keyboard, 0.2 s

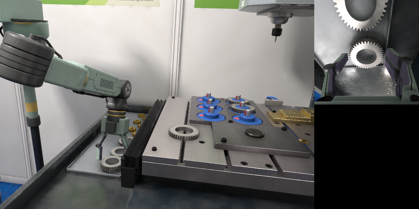R -139 435 746, -6 97 -23, 97 0 -25, 88. Base. Camera 1111, 1 29 96, 100 -4 0

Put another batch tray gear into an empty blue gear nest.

> x18
